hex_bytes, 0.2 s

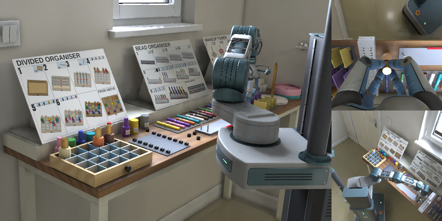R 393 491 1928, 0 100 0, -99 0 -11, 18, tips 0 -18 157, 19 0 158, 0 19 157, -18 0 157. Base. Camera 589, 1 29 96, 100 -5 0

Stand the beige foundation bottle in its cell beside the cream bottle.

80980B62E800800800FAA800800800800800800800800800800800800800800800
